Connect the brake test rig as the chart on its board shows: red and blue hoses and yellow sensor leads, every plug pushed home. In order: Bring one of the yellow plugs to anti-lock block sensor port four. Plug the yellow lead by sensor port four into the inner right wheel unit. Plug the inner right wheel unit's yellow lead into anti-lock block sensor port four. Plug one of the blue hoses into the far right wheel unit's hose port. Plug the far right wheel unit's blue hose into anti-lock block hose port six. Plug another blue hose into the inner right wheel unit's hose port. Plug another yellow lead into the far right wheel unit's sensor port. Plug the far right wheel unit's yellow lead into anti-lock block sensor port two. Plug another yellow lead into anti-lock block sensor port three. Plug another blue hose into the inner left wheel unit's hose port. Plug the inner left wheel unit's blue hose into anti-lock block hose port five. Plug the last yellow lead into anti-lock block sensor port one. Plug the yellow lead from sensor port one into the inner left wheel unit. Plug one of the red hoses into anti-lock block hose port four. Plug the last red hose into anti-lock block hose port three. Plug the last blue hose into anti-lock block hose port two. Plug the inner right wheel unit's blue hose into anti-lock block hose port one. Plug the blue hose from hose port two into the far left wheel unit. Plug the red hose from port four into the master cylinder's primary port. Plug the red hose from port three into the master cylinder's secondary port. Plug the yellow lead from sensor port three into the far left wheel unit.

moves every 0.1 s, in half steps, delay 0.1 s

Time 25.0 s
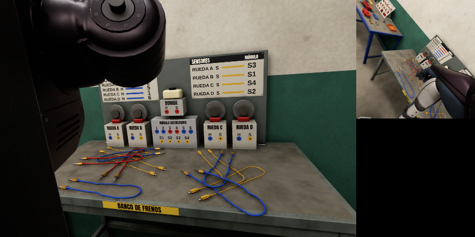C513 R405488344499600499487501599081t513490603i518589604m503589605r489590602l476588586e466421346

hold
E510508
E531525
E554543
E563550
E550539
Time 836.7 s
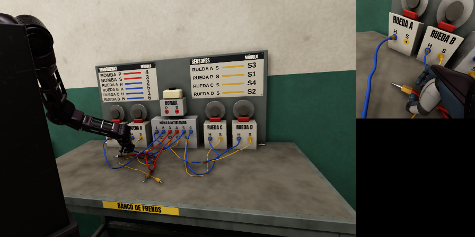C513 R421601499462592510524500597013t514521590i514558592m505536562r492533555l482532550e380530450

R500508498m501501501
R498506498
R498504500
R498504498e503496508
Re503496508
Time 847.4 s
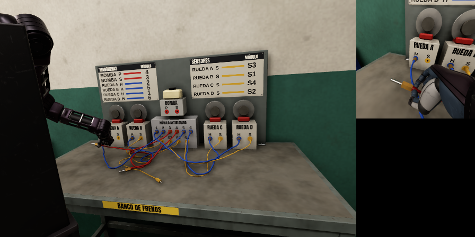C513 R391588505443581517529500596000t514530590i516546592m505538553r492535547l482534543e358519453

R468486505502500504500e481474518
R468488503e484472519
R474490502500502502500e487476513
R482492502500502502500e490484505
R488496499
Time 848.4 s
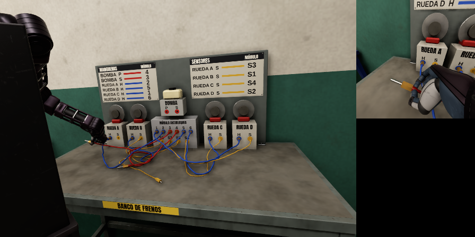C513 R383585506441578519531500595000t514530590i516546592m505538553r492535547l482534543e353511457

R515468487498510502500
R523460484498514502500
R529458484498514502500
R533458483498514502500e492492501
R537462485498514502500e487524465
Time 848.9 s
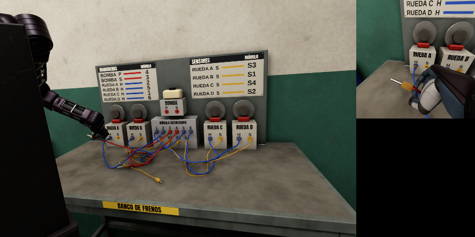C513 R388576503442578524540502592000t514530590i516546592m505538553r492535547l482534543e351507460

R537464485498516502500e487548437
R535466485498516502500e491546443
R535468485500518502500e497528464
R537472487498520500500e501510488
R541474486496522498500e503498506
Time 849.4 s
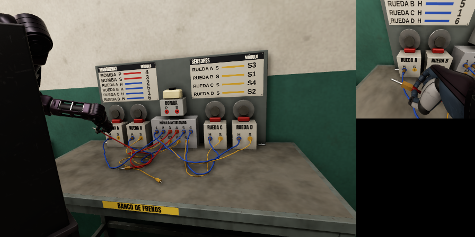C513 R398568500445577530553504585000t514530590i516546592m505538553r492535547l482534543e349514450

R543476486496522498500e503492516
R545476484498522500500e508490519
R545476484498522500500e510488523
R545478484496522498500e510488527
R547480484496522498500e513486529
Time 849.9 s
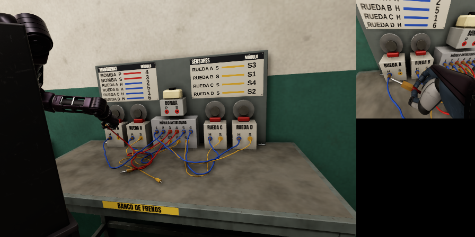C513 R408562497451579537566506574000t514530590i516546592m505538553r492535547l482534543e350512453

R547480482496522498500e516486529
R549480484496522498500
R549482484494524499500
R547486484496524500500
R547486486496522500500
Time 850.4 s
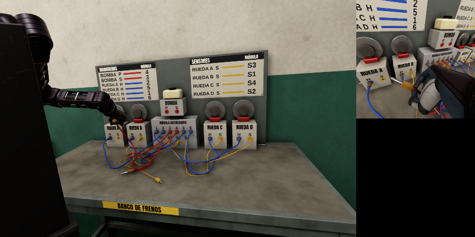C513 R422557493460581543581509558000t514530590i516546591m505538553r492535547l482534543e354510460

R547488486496522500500
R547488488496524500500
R545488490496524500500e524484528
R545490492496524500500e527482530
R548492494496524500500
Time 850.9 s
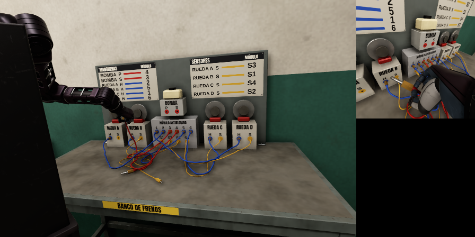C513 R433555491468582548590511542000t514530590i516546591m505538553r492535547l482534543e360508466

R550492496496524500500
R550492498496524500500
R550494500496524500500e530494518
R550494500496524500500e530494518
R548494502496524500500
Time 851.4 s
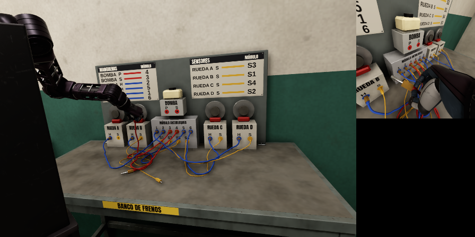C513 R447553491479583551597513520000t514530590i516546591m505538553r492535547l482534543e367504472

R548494502496524500500
R550496504496522500500
R553498506496522502500
R555500505494522503500
R557502505494522503500
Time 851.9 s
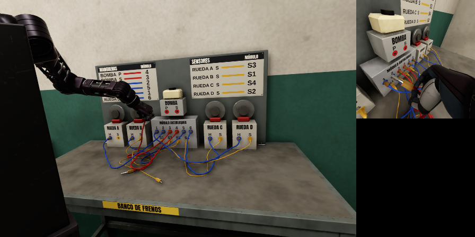C513 R460553492487585551599515499000t514530590i516546591m505538553r492535547l482534543e376501477

R557502507494522503500
R555502513496524502500
R548502518496522502500
R536500525494522503500
R526498528494520503500
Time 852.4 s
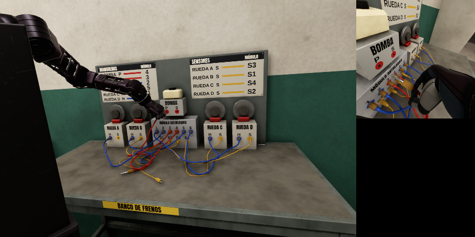C513 R474554495495587549596517480000t514530590i516546591m505538553r492535547l482534543e388494482

R516496529498512500500
R508496523
R501496514
hold
hold
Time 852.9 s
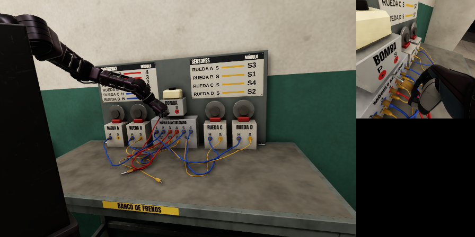C513 R477554501498588548595517472000t514530590i516545591m505538553r492535547l482534543e393488485

hold
hold
hold
hold
R500500496
hold
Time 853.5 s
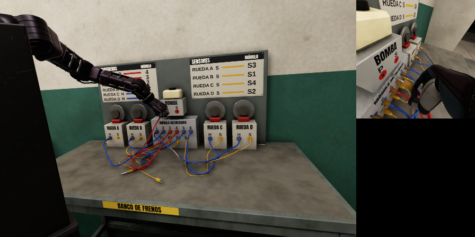C513 R477554501498588548595517473000t514530590i516545591m505538553r492535547l482534543e392488485

hold
R498498496
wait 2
R500498500498500500500
R500500500496500500500
R502500502494498501500
